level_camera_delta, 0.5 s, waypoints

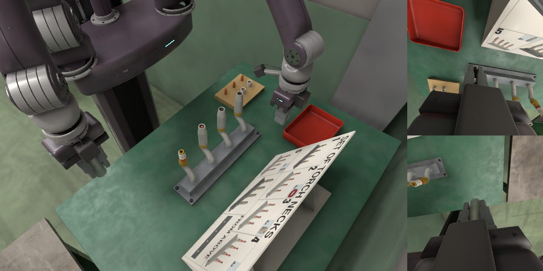R -251 479 284, 0 100 0, -67 0 -74, 25. L 195 572 483, -1 100 1, -68 0 -74, 9. Base. Camera 1581, -4 80 60, 100 5 0

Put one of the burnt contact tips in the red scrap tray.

R501500500500500500489 L600575539500500500497 B500500500
